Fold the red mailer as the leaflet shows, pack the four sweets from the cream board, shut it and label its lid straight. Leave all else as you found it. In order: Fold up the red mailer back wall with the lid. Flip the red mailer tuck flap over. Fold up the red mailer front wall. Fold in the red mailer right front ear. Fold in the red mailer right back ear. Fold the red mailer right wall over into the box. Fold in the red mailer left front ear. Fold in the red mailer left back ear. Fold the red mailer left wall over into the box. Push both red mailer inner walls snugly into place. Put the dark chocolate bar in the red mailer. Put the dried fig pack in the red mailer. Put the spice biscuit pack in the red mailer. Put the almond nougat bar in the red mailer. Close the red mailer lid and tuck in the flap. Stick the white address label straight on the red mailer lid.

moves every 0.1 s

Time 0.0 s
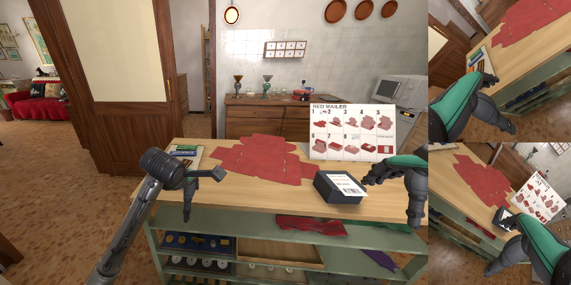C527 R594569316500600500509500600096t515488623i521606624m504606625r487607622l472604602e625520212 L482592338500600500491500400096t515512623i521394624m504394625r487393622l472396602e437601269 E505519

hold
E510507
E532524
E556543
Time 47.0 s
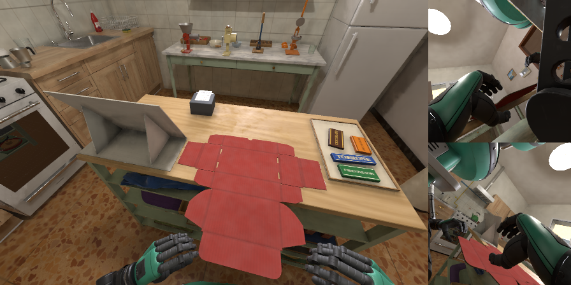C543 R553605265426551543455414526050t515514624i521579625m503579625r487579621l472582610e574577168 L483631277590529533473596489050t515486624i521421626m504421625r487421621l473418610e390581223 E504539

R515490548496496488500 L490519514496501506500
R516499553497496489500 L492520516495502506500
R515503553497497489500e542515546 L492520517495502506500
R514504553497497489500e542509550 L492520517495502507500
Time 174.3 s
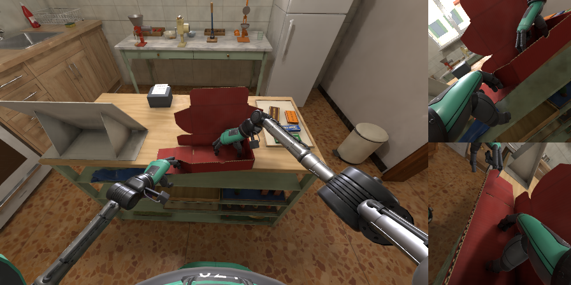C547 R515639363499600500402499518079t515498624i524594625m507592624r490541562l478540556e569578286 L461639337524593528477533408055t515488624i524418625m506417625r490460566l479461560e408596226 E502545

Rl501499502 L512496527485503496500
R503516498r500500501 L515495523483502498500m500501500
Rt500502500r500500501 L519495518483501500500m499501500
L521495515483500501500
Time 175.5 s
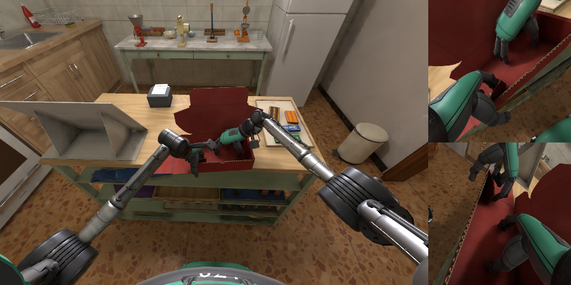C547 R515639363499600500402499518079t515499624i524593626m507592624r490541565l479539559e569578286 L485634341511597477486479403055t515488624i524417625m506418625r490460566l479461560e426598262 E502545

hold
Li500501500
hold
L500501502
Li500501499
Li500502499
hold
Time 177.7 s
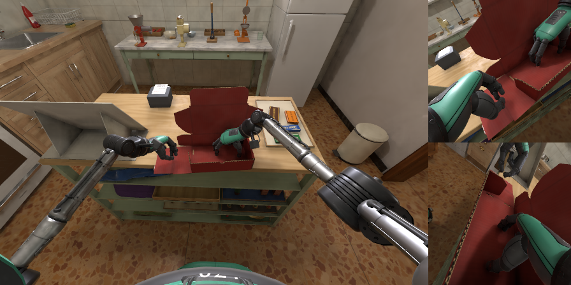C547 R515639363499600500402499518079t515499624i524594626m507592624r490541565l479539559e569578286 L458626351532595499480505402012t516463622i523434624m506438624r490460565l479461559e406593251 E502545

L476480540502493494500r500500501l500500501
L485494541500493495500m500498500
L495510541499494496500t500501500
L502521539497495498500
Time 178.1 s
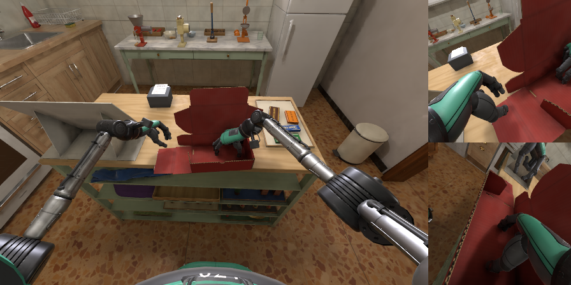C547 R515639363499600500402499518079t515499624i524594626m507592624r490541565l479539559e569578286 L451622365538592503489507401025t515473624i523433626m506433625r490460566l478461560e409591261 E502545

L506525536497495499500
L513524528497496499500
L518520519
L519516510
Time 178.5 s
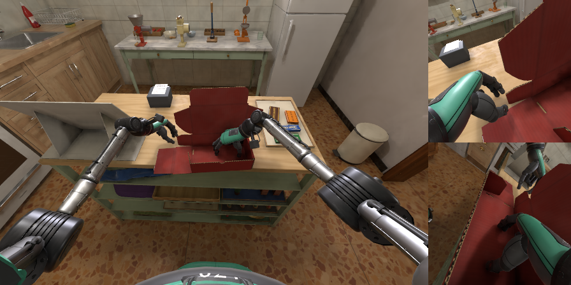C547 R515639363499600500402499518079t515498624i524594626m507592624r490541565l479539559e569578286 L456631379541591501495503400024t515473624i523433626m506433625r490460566l478461560e418590272 E502545

L517512502
L511508491500499501500
L503504483500499502500
L498503479500500503500
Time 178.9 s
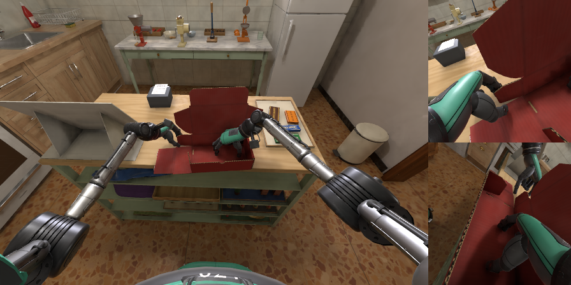C547 R515639363499600500402499518079t515499624i524594626m507592624r490541565l479539559e569578286 L460634375539592502496503400024t515473624i523433626m506433625r490460566l478461560e419593269 E502545

L497503479
L498503487499500501500
L499502496i501501499
hold
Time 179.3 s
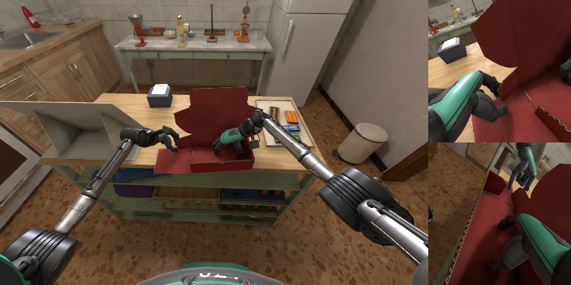C547 R515639363499600500402499518079t515498624i524594626m507592624r490541565l479539559e569578286 L459634369537593502496504400025t515473624i524432626m506433625r490460566l478461560e417594263 E502545

Li500502499
Li500503499
L501501502500501501500t500498500i500501499m500502500
L504499500504504505500t500496500i500501500m500504500
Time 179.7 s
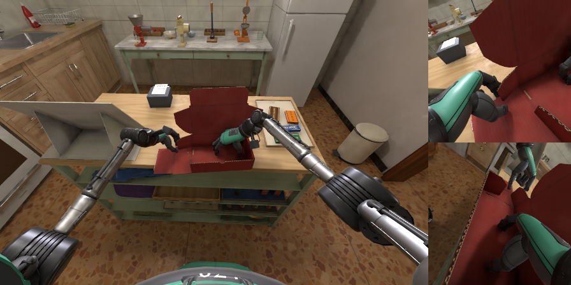C547 R515639363499600500402499518079t515498624i524594626m507592624r490541565l479539559e569578286 L460635369536593502495504400024t515472624i524432625m506434625r490460566l478461560e417594263 E502545

L507497497509507509500t500496500i499500500m500504500
L509497496511508511500t500496500i499499500m500505500
L510498496511508511500t500496500m500505500
L512497495510508511500t500496500m500505500
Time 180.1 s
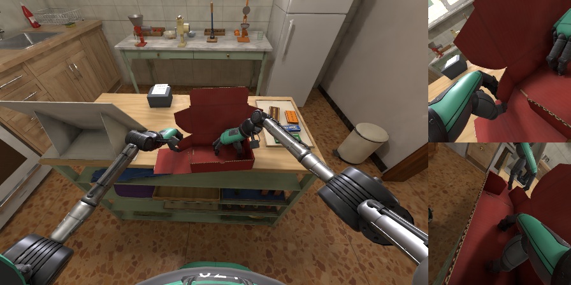C547 R515639363499600500402499518079t515498624i524593626m507592624r490541565l479539559e569578286 L463633367521597514482518403016t515467624i523431625m506440625r490460566l478461560e415595260 E502545

L515497494508506511500t500496500i501500500m500505500
L518497495502503511500t500496500m500505500
L521497495497500509500t500501500i501499500m500505500
L522498497496497508500t500502500m500505500
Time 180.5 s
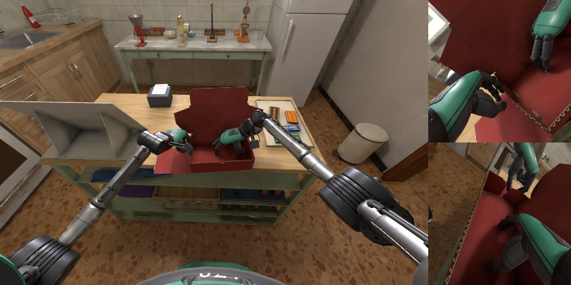C547 R515639363499600500402499518079t515498624i524593626m507592624r490541565l479539559e569578286 L470631364507598516476517404012t515465625i524430625m506447625r490460566l478461560e418597259 E502545

L523498499496494506500t501493498i500503500m500503499
L523499502497490503500t503475490i499512497m499508494r500499498l501499498
L522501505499488501500t505464481i498518494m499514490r500500497l501500497
L521502509502489500500t504468481i498516494m499514490r500500497l501500497
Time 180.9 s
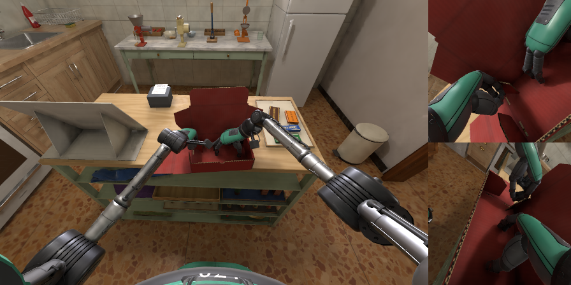C547 R515639363499600500402499518079t515498624i524593626m507592624r490541565l479539559e569578286 L478631364501599514489514402000t517445617i523439623m505457619r490460564l479461557e429599262 E502545

L519503512505491500500t502479487m500510494r500500497l500500497
L516504514507493500500t503483490m500504499r500500497e514500505
L513505513507495500500t503483489i498514495m500504499r500500497l500500498e509498505
L507504509t503482489m500505498r500500497l501499498
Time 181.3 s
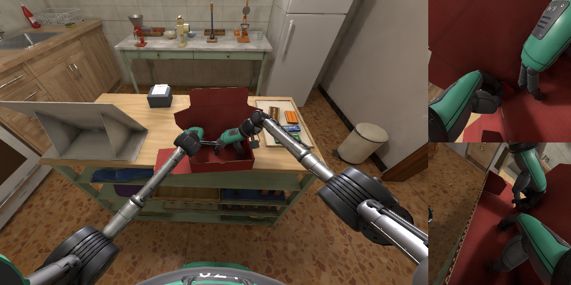C547 R515639363499600500402499518079t515498624i524594626m507592624r490541565l479539559e569578286 L485632369500597523498523403000t517443617i523439623m505459618r490460560l479461555e435599264 E502545

L503502505501499500500i498515495m500506497l501499498
Lt503482488r500499498l500499498
Lt503481487i498516494r499499498l500500498
Lm499506496l500499498
Lr500499499l500499499
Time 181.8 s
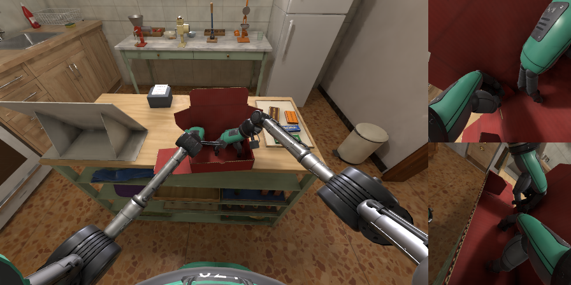C547 R515639363499600500402499518079t515498624i524594626m507592624r490541565l479539559e569578286 L485632369500597524499524403000t517443617i522439624m505460619r490459557l479459552e436599265 E502545

hold
Lr500499499
Lr499499499
Lr499499499
Lr500499499
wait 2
L499501501
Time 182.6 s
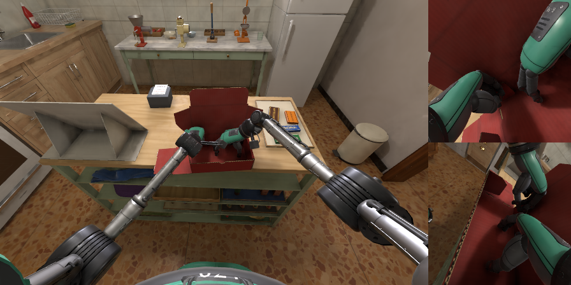C547 R515639363499600500402499518079t515498624i524594626m507592624r490541565l479539559e569578286 L485632369500597524499524403000t517443617i522439624m505460618r490457556l478458551e436599264 E502545

L495501498497502500500
L491500495495503500500
L488500493493504500500
L487500493493505500500
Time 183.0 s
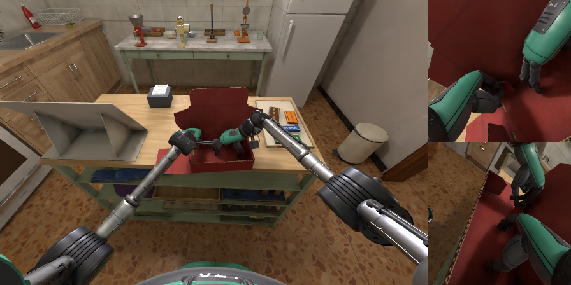C547 R515639363499600500402499518079t515498624i524594626m507592624r490541565l479539559e569578286 L481631366501599517494517402000t517443617i522439624m505460618r490457556l478458551e433599264 E502545

L483500494495508500500
L478499496497512500500
L472496496498512500500
L469492496499510500500
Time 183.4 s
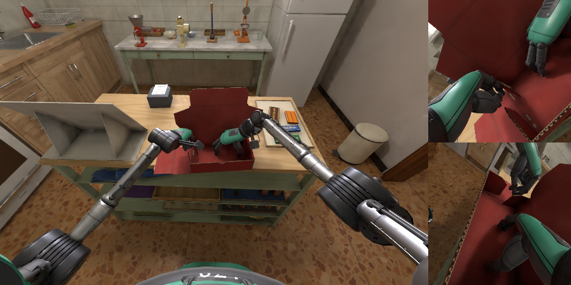C547 R515639363499600500402499518079t515498624i524594626m507592624r490541565l479539559e569578286 L471630362503599513479514403000t517443617i522439624m505460618r490457556l478458551e422597262 E502545

L472490496499506500500
L477490498t498515507i501498501m501489507r500503510l500502508
L487495500t498514507i501500501
L495499501i501501501r500501508
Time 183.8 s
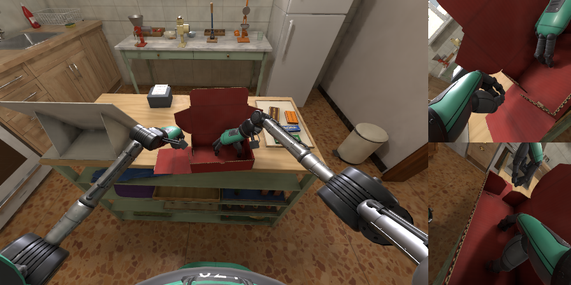C547 R515639363499600500402499518079t515498624i524594626m507592624r490541565l479539559e569578286 L463626361503599513475513404000t518451622i523438625m506454623r490460565l478461558e413594260 E502545

Li500503500
Li500504500
Li500504500
Li500504500e507506497
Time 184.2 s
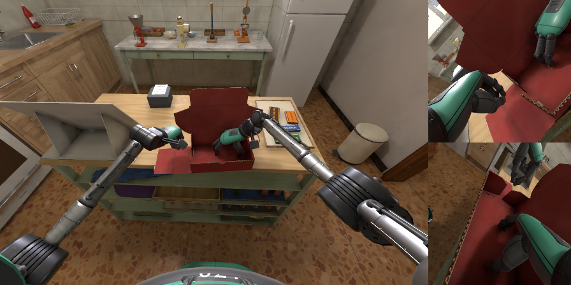C547 R515639363499600500402499518079t515498624i524594626m507592624r490541565l479539559e569578286 L463626361503599513475513404000t518453623i524441625m506453624r490460566l478460559e413594260 E502545

Li500505500e517511493
L500502503500500500500i500505500e523513492
Li500506499e519510493
Lt498496499i499505498m500501500
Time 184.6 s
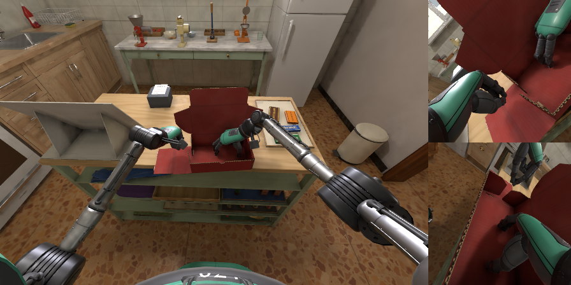C547 R515639363499600500402499518079t515498624i524594626m507592624r490541565l479539559e569578286 L463626361503599513475513404000t517455624i524445626m506453624r490460566l478460559e421599257 E502545

Lt500480491i497512495m499508496r500500498l501500498
Lt503467481i495518491m499514491r500500497
L500501502t504466478i495520490m499514490r500500497l501500497
Lt504471481m500510493r500500497
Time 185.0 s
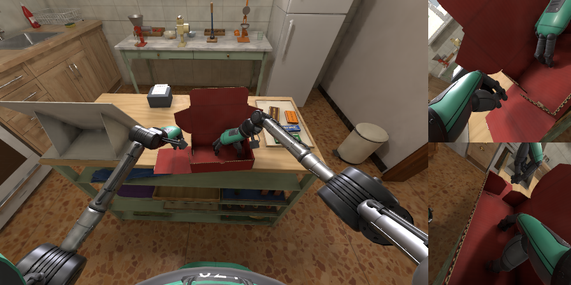C547 R515639363499600500402499518079t515498624i524594626m507592624r490541565l479539559e569578286 L463626361503599513475513404000t516437616i524453622m505462618r490460563l479460556e421599257 E502545

L497500500500501499500t503484488i495510494m500504496l500500498
L488497493501503495500t501503500i499499500m501490504r499500500l501500500
L477494484503506492500t500532509i501480504m501469508r500500502l500500502
L467492474505509489500t500547510i502473503m501458508r500499504
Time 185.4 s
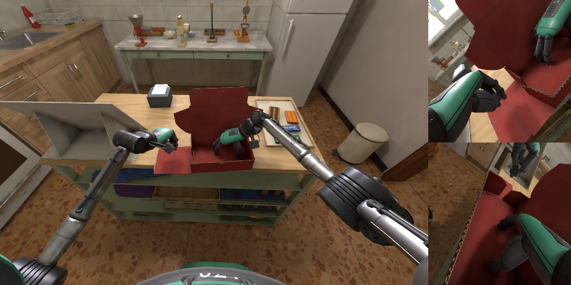C547 R514639363499600500402499518079t515498624i524594626m507592624r490541565l479539559e569578286 L457623355512598516471519406000t516439615i523448623m505457617r490460563l479460557e415598251 E502545

L464493467506512488500i501471503e458485453
L471500461508515490500m501466509r500500502l500500502e462480449
L481509459510517494500t499541507i500478502m501477505e468477450
L489516458512517498500t499514500i499493500
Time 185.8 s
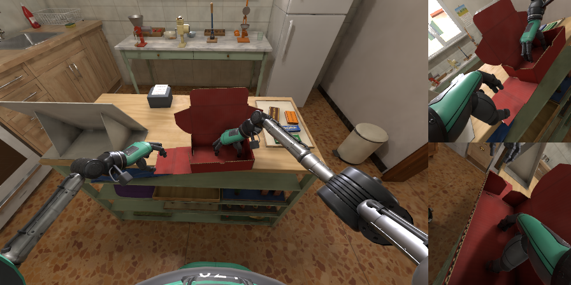C547 R515639363499600500402499518079t515498624i524594626m507592624r490541565l479539559e569578286 L447624339527593525454535419049t515484624i524420625m506420625r490460566l479460559e399591230 E502545

L493522459512516499500
L493528462513513499500t500502500m500499500e498490461
L488533468513509497500e520506462
L481538478512504495500e539520470
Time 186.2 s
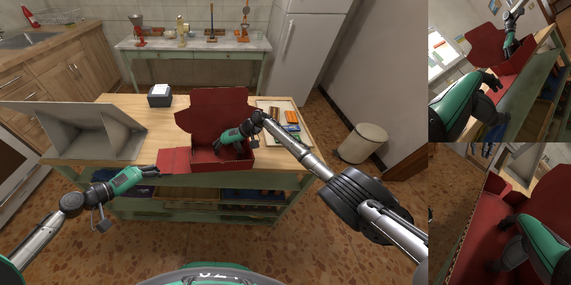C547 R515639363499600500402499518079t515498624i524594626m507592624r490541565l479539559e569578286 L443635323535586537443551436054t515488624i524418626m506418625r490460566l479460559e399586213 E502545

L479540490511499493500e546526484
L485540501510496492500e542527501
L493538509508496493500
L498534513506497495500
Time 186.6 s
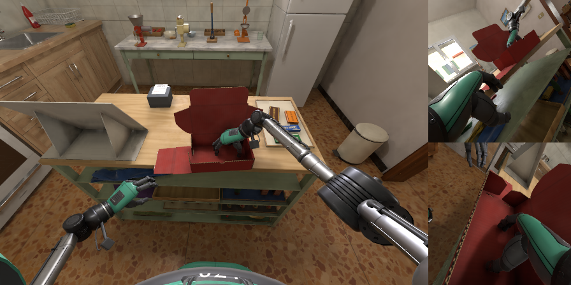C547 R515639363499600500402499518079t515498624i524594626m507592624r490541565l479539559e569578286 L438649323541576550451565441054t515488624i524418626m506418625r490460566l479460559e416597212 E502545

L502529515504498496500
L505519519502499498500
L506509521501499499500
L506502521
